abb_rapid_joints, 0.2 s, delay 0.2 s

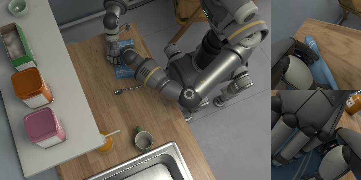R joints 86 44 -80 98 90 -53 -23, 601 -75 13, 1 1 -100, 31 95 1, 50, tips 12 7 104, 18 70 105, 4 70 105, -10 71 102, -23 73 92. L joints 95 26 -93 94 108 -56 -49, 530 -52 13, 0 -1 -100, 31 95 -1, 50, tips 12 -8 104, 17 -70 106, 3 -70 105, -11 -71 102, -22 -70 93. Torso joints 217. Camera 787 578 1275, -15 -34 -93, -92 40 0
T_ROB_R: MoveAbsJ [86.1,43.7,-80.0,98.3,89.6,-52.9,-23.0], vmax, fine, tool0;
T_ROB_R: g_MoveTo 50.3;
T_ROB_R: Set_thumb [12.2,7.3,104.2];
T_ROB_R: Set_index [17.7,70.2,105.2];
T_ROB_R: Set_middle [3.5,70.2,105.3];
T_ROB_R: Set_ring [-10.5,70.9,102.1];
T_ROB_R: Set_little [-23.2,73.0,91.6];
T_ROB_L: MoveAbsJ [95.0,25.7,-92.5,94.0,107.8,-55.9,-49.1], vmax, fine, tool0;
T_ROB_L: g_MoveTo 49.6;
T_ROB_L: Set_thumb [12.4,-7.9,104.4];
T_ROB_L: Set_index [17.5,-70.0,105.7];
T_ROB_L: Set_middle [3.1,-70.2,105.1];
T_ROB_L: Set_ring [-10.8,-71.1,102.4];
T_ROB_L: Set_little [-22.2,-69.7,93.1];
Set_torso [217.5];

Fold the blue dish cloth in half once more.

T_ROB_R: MoveAbsJ [85.8,43.5,-79.9,97.6,90.3,-53.0,-24.2], vmax, fine, tool0;
T_ROB_R: g_MoveTo 31.8;
T_ROB_R: Set_thumb [12.2,13.1,104.2];
T_ROB_R: Set_index [17.7,64.9,105.2];
T_ROB_R: Set_middle [3.5,65.1,105.2];
T_ROB_R: Set_ring [-10.5,65.6,102.1];
T_ROB_R: Set_little [-23.2,67.5,91.7];
T_ROB_L: MoveAbsJ [94.8,25.7,-92.6,93.7,107.7,-55.9,-49.4], vmax, fine, tool0;
T_ROB_L: g_MoveTo 31.8;
T_ROB_L: Set_thumb [12.3,-12.9,104.4];
T_ROB_L: Set_index [17.4,-66.0,105.7];
T_ROB_L: Set_middle [3.1,-65.2,105.1];
T_ROB_L: Set_ring [-10.8,-65.7,102.4];
T_ROB_L: Set_little [-23.2,-70.7,92.1];
Set_torso [216.3];
